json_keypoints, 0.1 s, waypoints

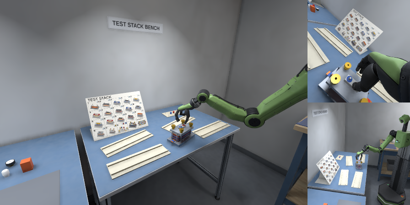R 644 -248 140, 6 2 -100, 95 -29 5, 36, tips 15 21 124, 24 72 125, 7 72 125, -10 40 66. Base. Camera 539 613 559, 31 -89 -32, -94 -33 1
{"arm": {"points": [637.0, -250.3, 259.3, 617.1, -240.3, 138.2, 670.3, -256.7, 140.9], "thumb": [14.7, 21.4, 124.4], "index": [23.6, 71.9, 125.2], "middle": [6.6, 72.3, 125.4], "ring": [-9.8, 40.3, 65.7]}, "base": [0.0, 0.0, 0.000]}

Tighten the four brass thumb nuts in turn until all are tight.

{"arm": {"points": [619.6, -249.9, 257.9, 594.7, -255.4, 137.3, 650.4, -265.8, 139.6], "thumb": [14.7, 21.4, 124.3], "middle": [6.9, 72.9, 125.4], "ring": [-9.8, 40.5, 64.9]}, "base": [0.0, 0.0, -0.001]}
